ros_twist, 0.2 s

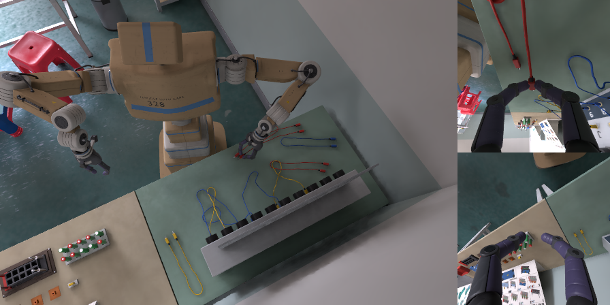R 370 -298 1083, 20 -5 -98, 26 97 0, 25, tips 0 -21 146, 0 21 146. L 288 298 873, 26 -43 -87, 85 52 0, 6, tips 0 8 145, 0 -14 145. Base. Camera 730 169 2144, -34 4 -94, 11 99 1

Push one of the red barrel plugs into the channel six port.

right_twist: {linear: {x: 0.000, y: 0.000, z: 0.000}, angular: {x: 0.00, y: 0.00, z: 0.00}}
right_gripper: {position: 0.025}
right_thumb: {thumb_x: 0.000, thumb_y: 0.000, thumb_z: 0.000}
right_index: {index_x: 0.000, index_y: 0.000, index_z: 0.000}
left_twist: {linear: {x: 0.001, y: 0.000, z: 0.095}, angular: {x: 0.00, y: 0.00, z: 0.02}}
left_gripper: {position: 0.000}
left_thumb: {thumb_x: 0.000, thumb_y: 0.000, thumb_z: 0.000}
left_index: {index_x: 0.000, index_y: 0.000, index_z: 0.000}
cmd_vel: {linear: {x: 0.000, y: 0.000}, angular: {z: 0.00}}
